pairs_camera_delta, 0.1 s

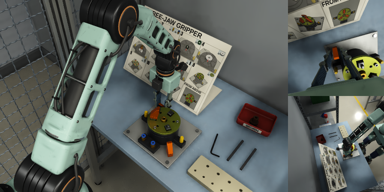R 71 37 1069, -1 68 74, 73 51 -46, 32. Base. Camera 867, 1 -67 -74

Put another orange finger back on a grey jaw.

position x=-1 y=+3 z=+2 | base forward=+0 left=+0 turn_left=+0.0
